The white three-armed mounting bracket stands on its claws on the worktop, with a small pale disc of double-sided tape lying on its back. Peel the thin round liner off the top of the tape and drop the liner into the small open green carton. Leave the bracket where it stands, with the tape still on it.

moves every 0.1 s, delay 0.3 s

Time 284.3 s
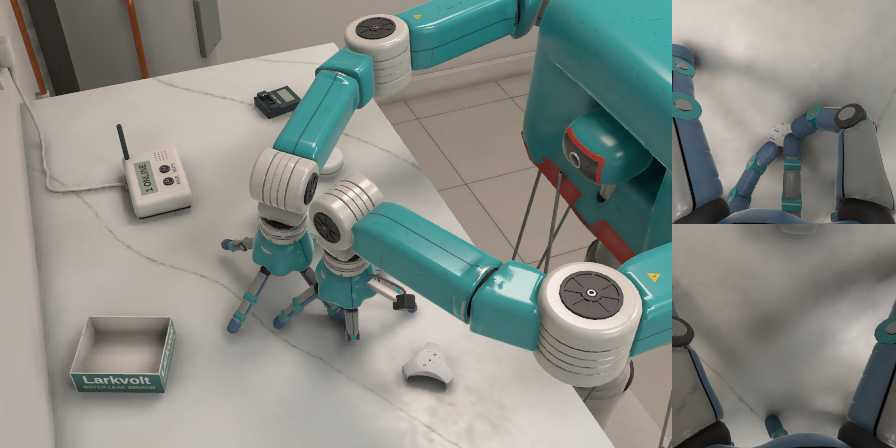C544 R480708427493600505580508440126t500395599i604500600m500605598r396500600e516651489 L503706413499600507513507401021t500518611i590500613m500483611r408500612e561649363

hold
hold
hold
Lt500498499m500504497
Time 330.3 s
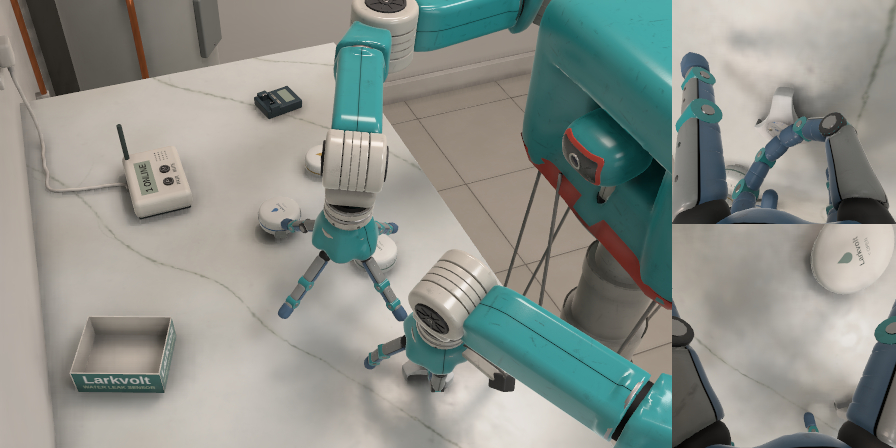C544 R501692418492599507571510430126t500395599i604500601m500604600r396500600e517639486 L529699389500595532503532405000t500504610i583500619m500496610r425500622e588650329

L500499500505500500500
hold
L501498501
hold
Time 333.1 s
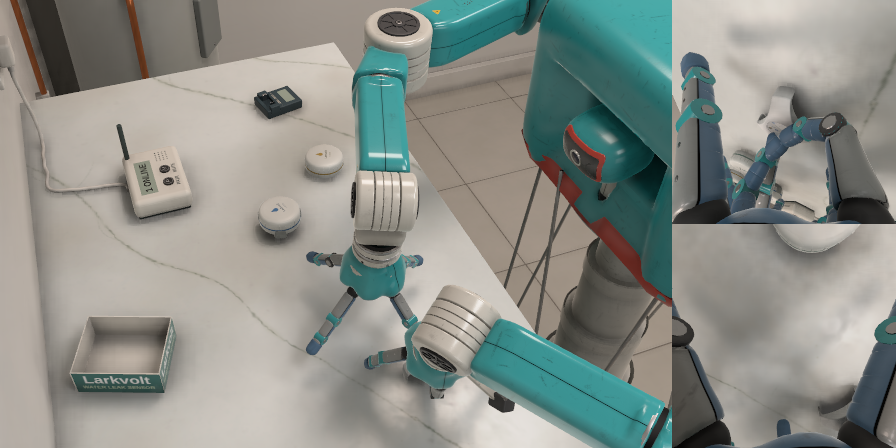C544 R510701411493600507571510430126t500395599i604500601m500604600r396500600e522643478 L529699389499589546502546411000t500504610i583500619m500496610r425500622e592653327

R500500501501500501500m500503496
R500501501502500502500
hold
hold
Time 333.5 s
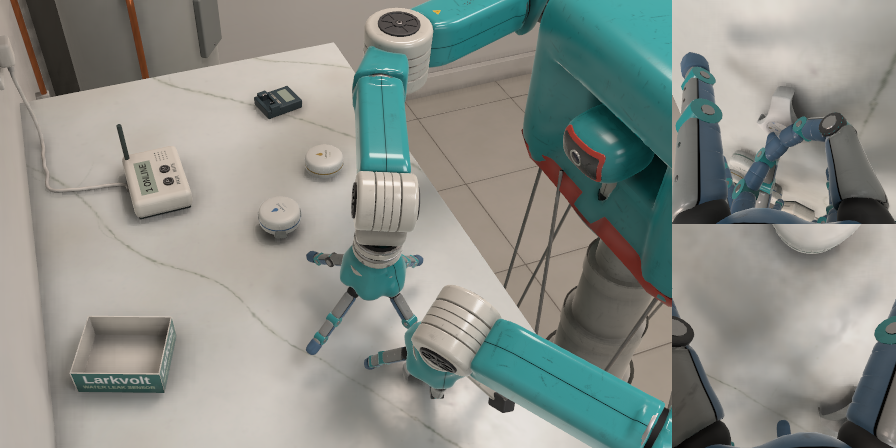C544 R510701411492599507571510430126t500395599i604500601m500605600r396500600e522643478 L529699389499589546503546411000t500504610i583500619m500496610r425500622e592653327

R500502501
hold
hold
hold
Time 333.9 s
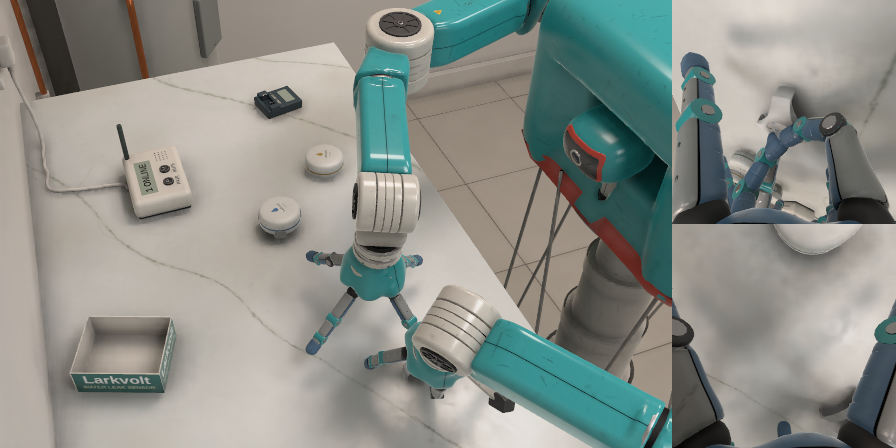C544 R509701411492599508571511430126t500395599i604500601m500605599r396500600e522643478 L529699389499589546502546411000t500504610i583500619m500496610r425500622e592653327

hold
R501501501502500502500
R500501501503500503500
R500502501
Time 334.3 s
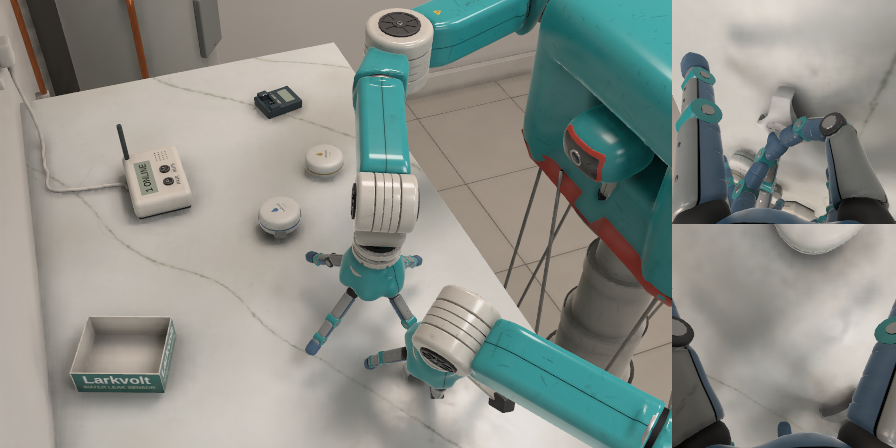C544 R509701411492599508571511431126t500395599i604500601m500605599r396500600e522643478 L529699389499589546502546411000t500504610i583500619m500496610r425500622e592653327

R500503501503500503500
R500504502 L500498500
R500504502503501503500
L500497499
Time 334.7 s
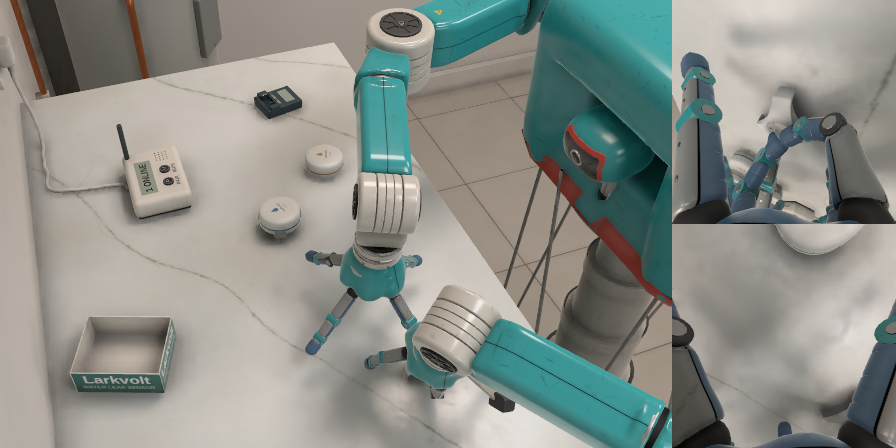C544 R509701411491599508571512431126t500395599i604500601m500605598r396500600e522643478 L529699389499589546502546411000t500504610i583500619m500496610r425500622e592653327

R500504502504500503500m500501498
hold
hold
Rm500501499
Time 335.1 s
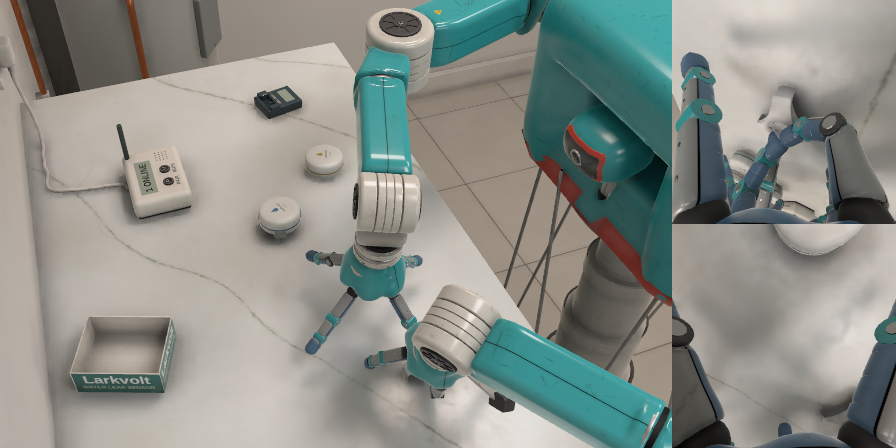C544 R509701411491599508571512430126t500395599i604500601m500605598r396500600e522643478 L529698389499589546502546411000t500504610i583500619m500496610r425500622e592653327

hold
hold
hold
hold
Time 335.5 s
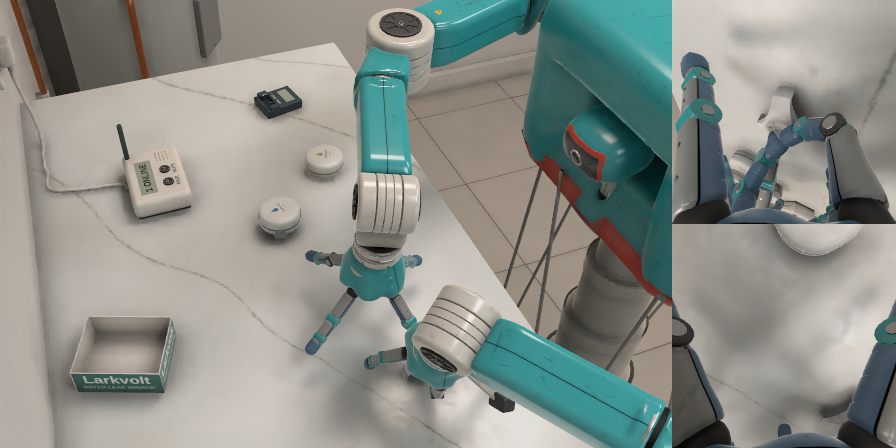C544 R509701411491599508571512431126t500395599i604500601m500605598r396500600e522643478 L529698389499589546502546411000t500504610i583500619m500496610r425500622e592653327

hold
hold
L500497500
L500496499
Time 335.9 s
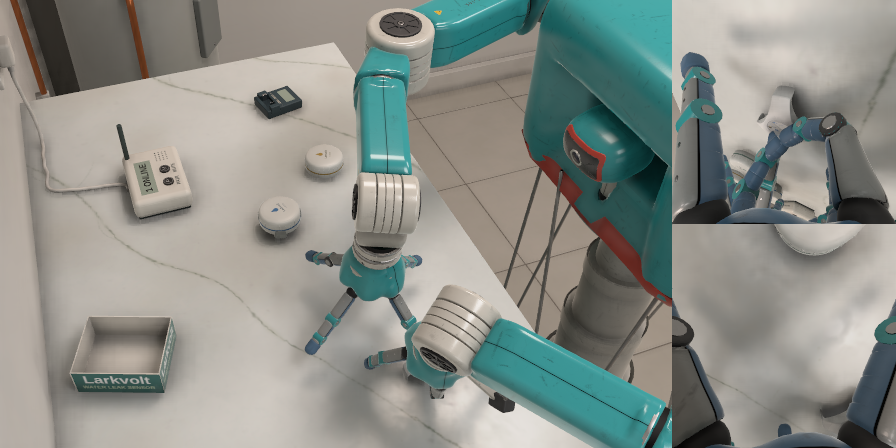C544 R509701411491599508571512430126t500395599i604500601m500605598r396500600e522643478 L529698389499589546502546411000t500504610i583500619m500496610r425500622e592653327

Rm500500499 L500496499
hold
hold
L501498500
hold
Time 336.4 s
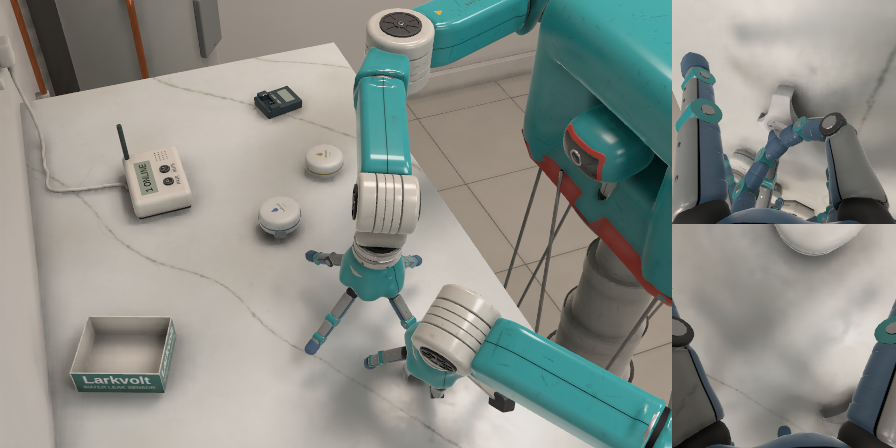C544 R509701411491599508571512430126t500395599i604500601m500605598r396500600e522643478 L529698389499589546503546411000t500504610i583500619m500496610r425500622e592653327

hold
Rm500500501 L500498500
hold
hold
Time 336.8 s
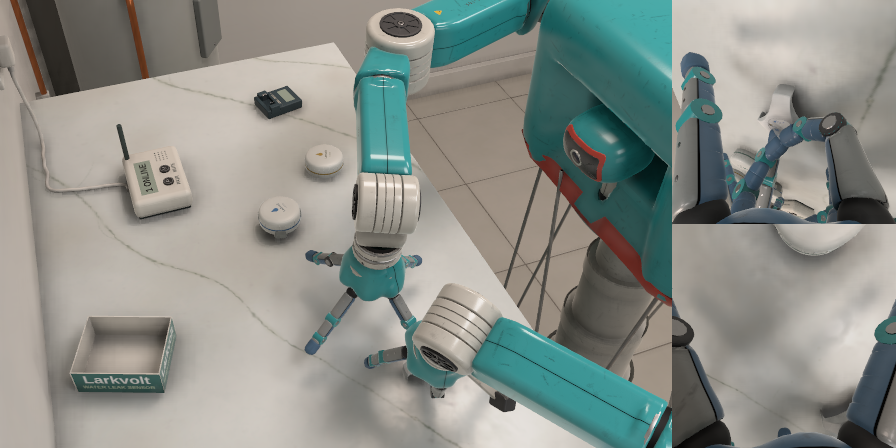C544 R509701411491599508571512430126t500395599i604500601m500605598r396500600e522643478 L529698388499589546502546411000t500504610i583500619m500496610r425500622e592652327

hold
L500497500
L500495499
L501494498
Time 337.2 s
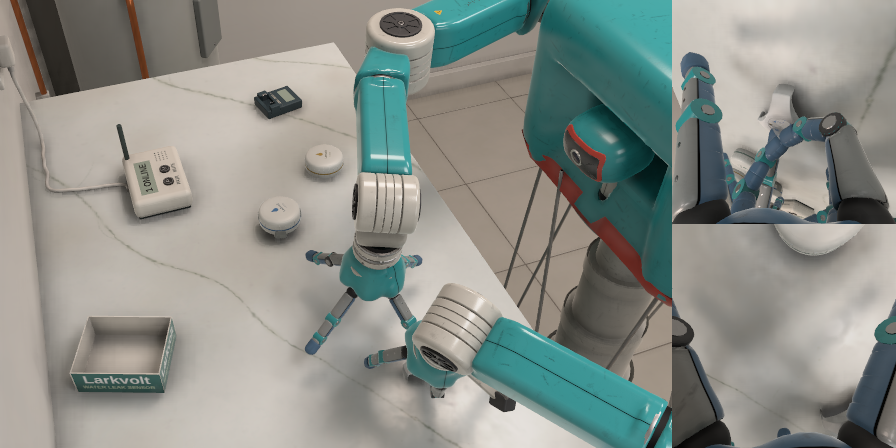C544 R509701411491599508571512430126t500395599i604500601m500605598r396500600e522643478 L529697388499589546503546411000t500504610i583500619m500496610r425500622e592652327

L501493497
L501492496
L500491495
L500490496
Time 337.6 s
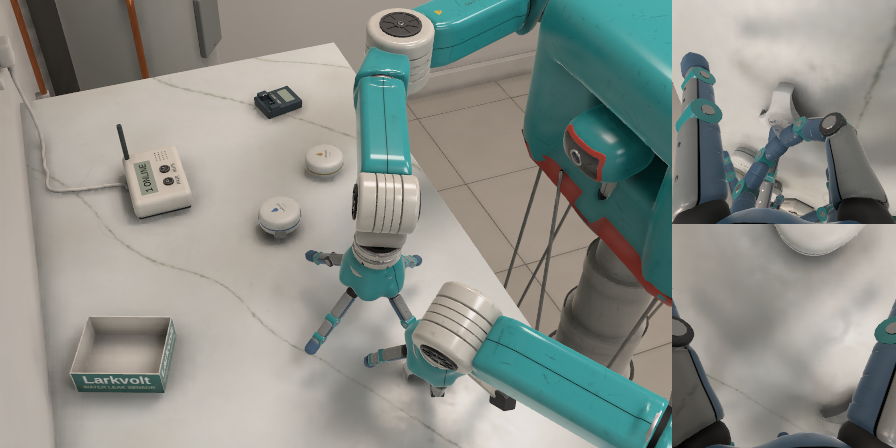C544 R509701411491599508571512430126t500395599i604500601m500605598r396500600e522643478 L529696388499589546503546411000t500504610i583500619m500496610r425500622e592652326

L500491496
Rm500499501 L501492497
L501493499
hold
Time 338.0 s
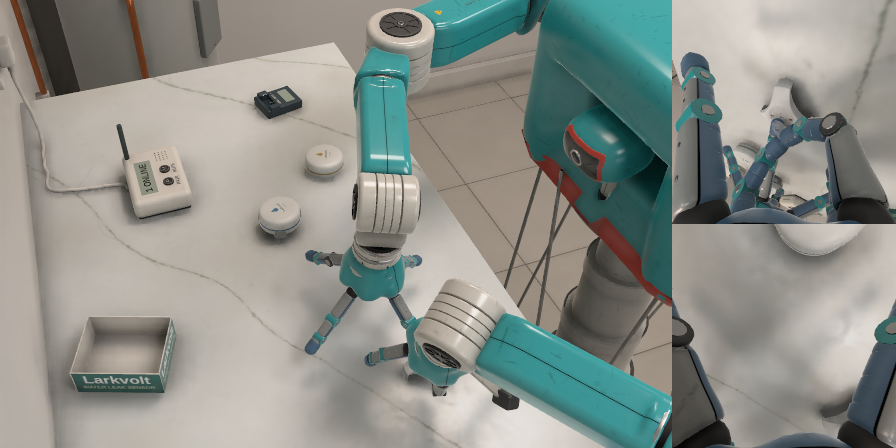C544 R509701411491599508571512430126t500395599i604500601m500605598r396500600e522643478 L529694386499589546502546411000t500504610i583500619m500496610r425500622e593650326

L500498500
hold
hold
Rm500499502
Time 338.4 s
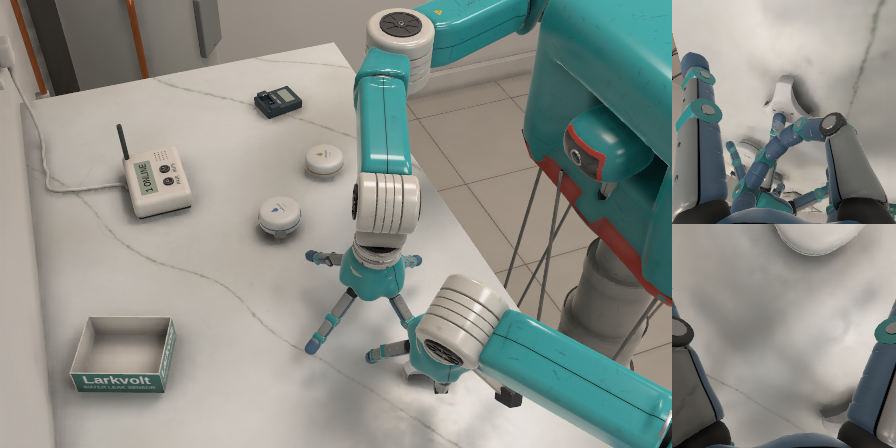C544 R509701411491599508571512430126t500395599i604500601m500605598r396500600e522643478 L529691386499589546503546411000t500504610i583500619m500496610r425500622e593649326

hold
hold
R500503501503500503500
R501502501502500502500
R501502501
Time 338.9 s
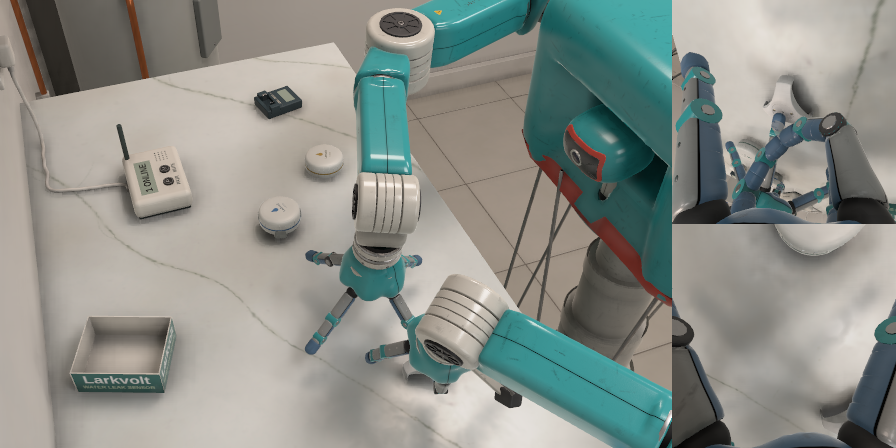C544 R509701411491599508571512430126t500395599i604500601m500605599r396500600e522643478 L529691386499589546502546411000t500504610i583500619m500496610r425500622e593649326

R501501501502500501500
R501500500501500501500
R501500500501500501500
R501499500501500501500
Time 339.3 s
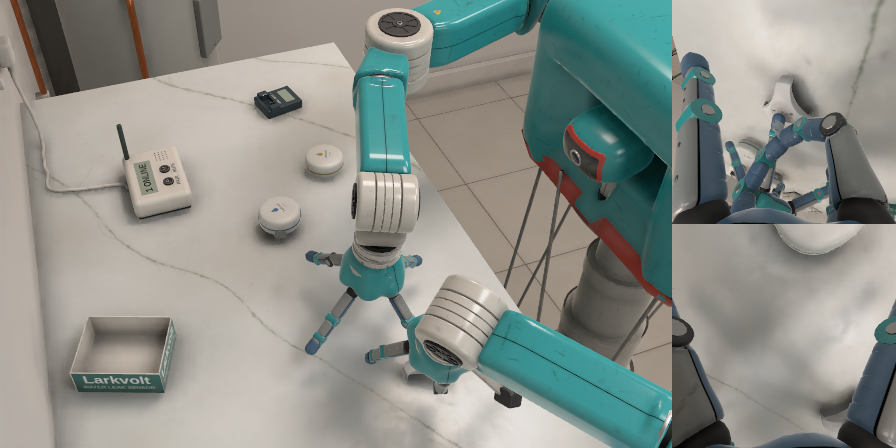C544 R509701411492599508571511430126t500395599i604500601m500605599r396500600e522643478 L529691386499589546503546411000t500504610i583500619m500496610r425500622e593649326

R502498500500500500500
R502497500
R501496501m500501499
R501495501
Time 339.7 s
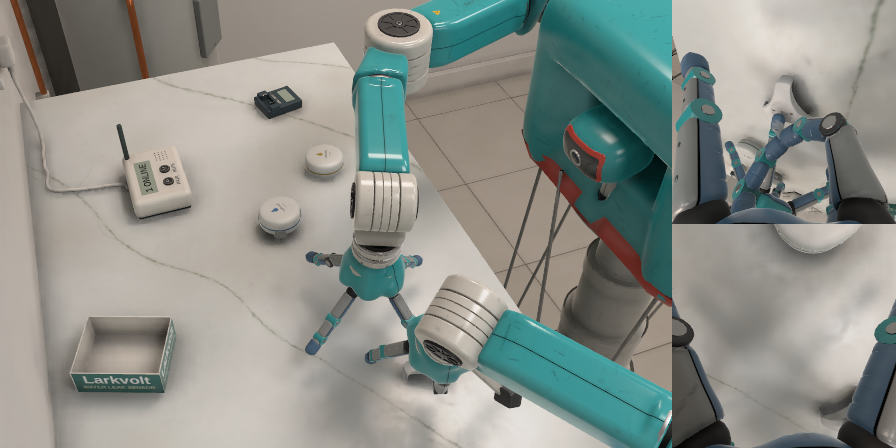C544 R509701411493599507571510430126t500395599i604500601m500604600r396500600e522644478 L529691385499589546503546411000t500504610i583500619m500496610r425500622e593649326

R500494501
R499493501
R498492502
R496491505
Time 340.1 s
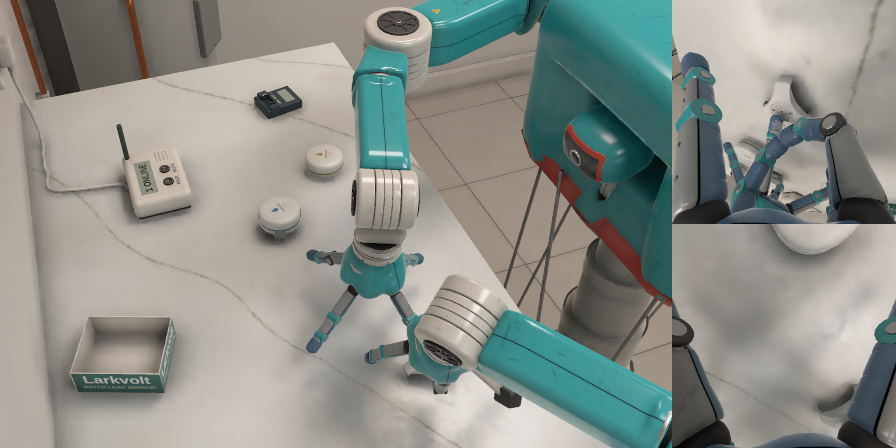C544 R510700411493599507571510430126t500395599i604500601m500604601r396500600e522643479 L529691385499589546503546411000t500504610i583500619m500496610r425500622e593649326

R495490506
R497493504
hold
hold
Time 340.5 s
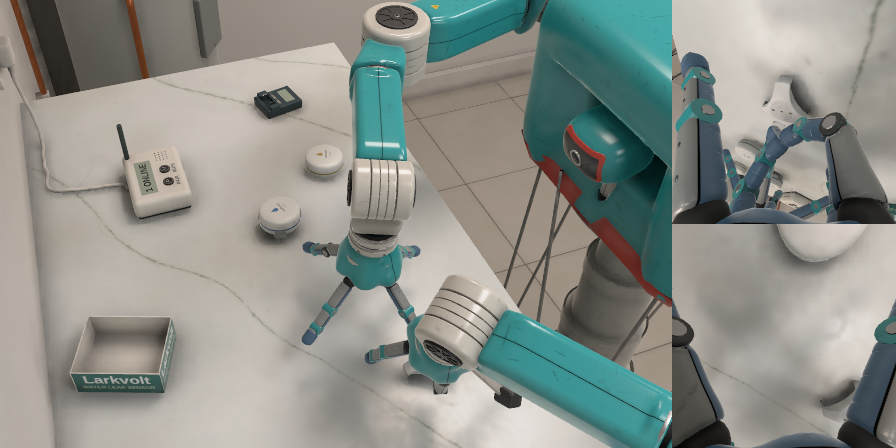C544 R508697412493599507571510430126t500395599i604500601m500604600r396500600e521642480 L529691385499589546503546411000t500504610i583500619m500496610r425500622e593649326

R496492507 L499492498498501503500
R490485515 L497484496495503506500
R485477525 L494476494492506510500
R482473532 L491473493490508512500
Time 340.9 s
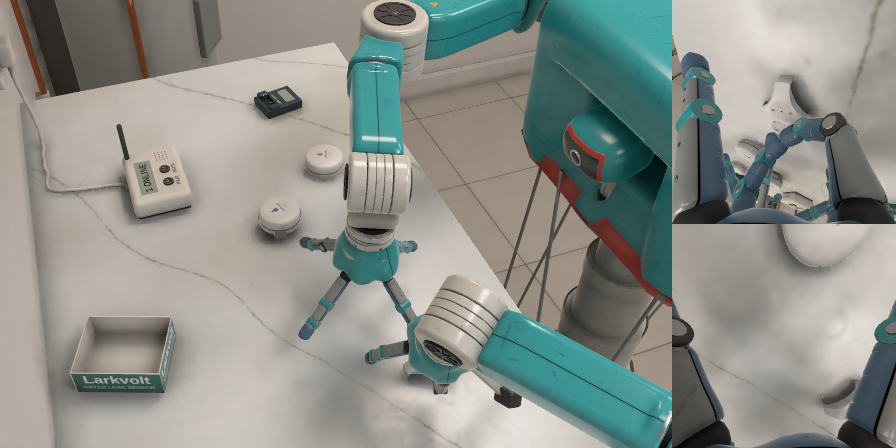C544 R507695413493599507571510430126t500395599i604500601m500604600r396500600e521641480 L529691385499589546502546411000t500504610i583500619m500496610r425500622e593649326

R482471536500500499500e485484535 L486472493489508514500e498489501
R484473538499499498500e486484539 L482475494489508514500e495485503
R486476541499498498500 L478479497489508513500
R488478543499498498500 L474481499488508513500
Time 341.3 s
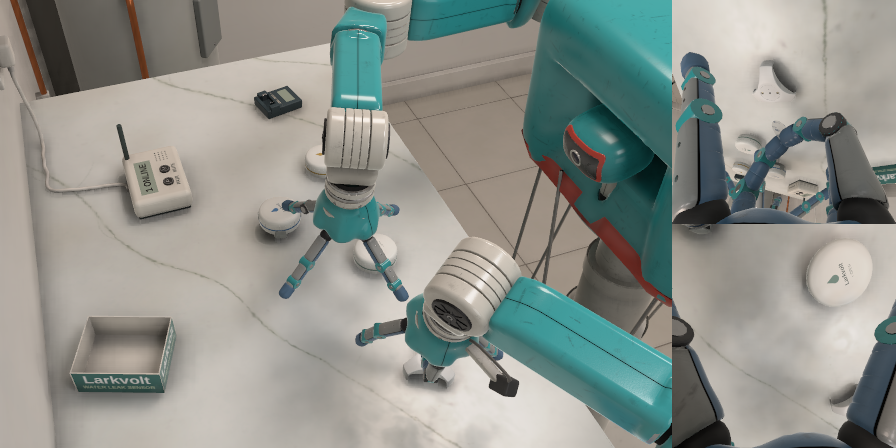C544 R500686424493599507571510430126t500395599i604500601m500604600r396500600e516637490 L525681382488593536487534407000t500504610i583500619m500496610r425500622e593643325

R490481545498498498500 L471485501488508514500
R492482547498498498500 L467487502489508514500
R494483548498498497500 L464489504489508514500
R495485547499498497500 L462490506489508514500
